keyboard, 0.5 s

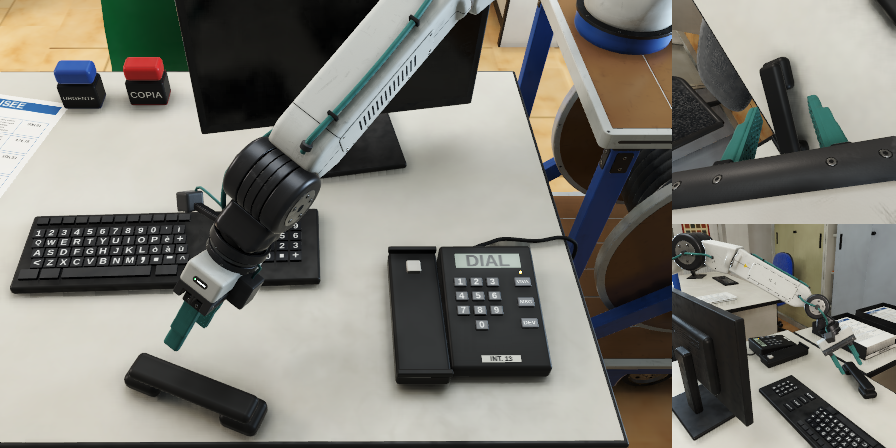R -176 681 430, -49 83 -27, 35 47 81, 52. Camera 768, 0 75 66, 100 0 0

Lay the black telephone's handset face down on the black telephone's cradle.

> d41 r2 s37 i4 q1 l2 z4
